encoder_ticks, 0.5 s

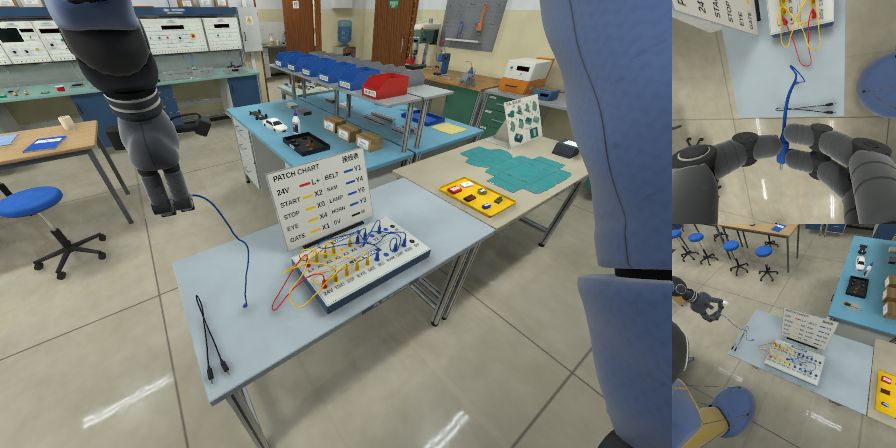R joints 135 9 -104 112 -65 22 6, 624 169 473, 25 9 -96, -95 -18 -27, 2, tips 0 -14 159, 15 9 160, -15 12 161. Torso joints 723. Base. Head -13 38. Camera 139 -22 751, 77 -17 -62, -22 -97 0
3582,2145,867,3326,1314,2303,2114,2,0,-14,159,15,9,160,-15,12,161,723,0,0,2048,1901,2481

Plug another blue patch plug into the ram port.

3602,2172,891,3376,1307,2319,2140,0,0,0,150,15,-1,154,-15,-2,153,723,0,0,2048,1901,2481
